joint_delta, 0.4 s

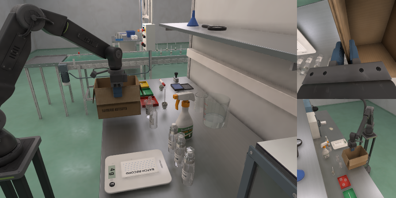R joints -40 31 92 0 57 40, 392 266 179, 0 0 -100, 0 100 0, 17. Camera 384 -565 522, 16 89 -42, 98 -19 -2

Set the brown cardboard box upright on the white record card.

R500487501501513500496
